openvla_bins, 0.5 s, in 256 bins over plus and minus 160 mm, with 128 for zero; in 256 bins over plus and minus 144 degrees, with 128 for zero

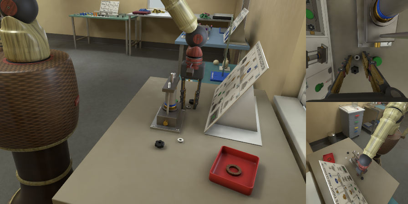R 154 6 986, -3 90 44, -97 -14 22, 37. Base. Camera 1263, 3 -90 -44

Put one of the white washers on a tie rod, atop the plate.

128 130 128 128 128 128 18 128 128 128
